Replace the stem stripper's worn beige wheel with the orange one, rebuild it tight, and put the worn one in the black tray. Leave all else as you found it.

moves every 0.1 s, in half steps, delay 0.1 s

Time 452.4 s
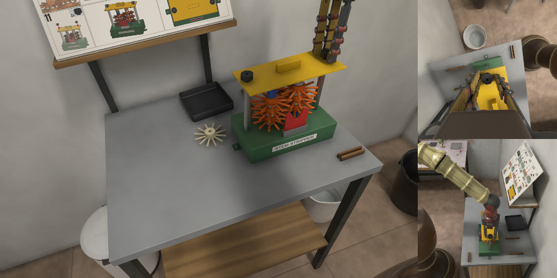C545 R562578390500600500522500402039e567450303

R499496498500382500500
R501498497500382500500
R503498497500382500500
R503496497500382500500
R501496497502382499500
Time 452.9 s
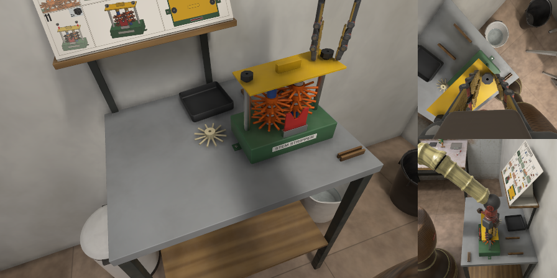C545 R562578390500600500596500471039e567450303

R499496498502382499500
R499496498500382500500
R502496499500382500500
R502498499500382500500
R501498497502380499500
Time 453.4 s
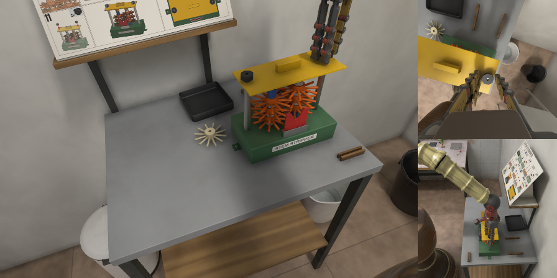C545 R563578391500600500572500569039e567450303

R499496498502380499500
R501496497502382499500
R502498499500382500500
R501498497500382500500
R499496498500382500500
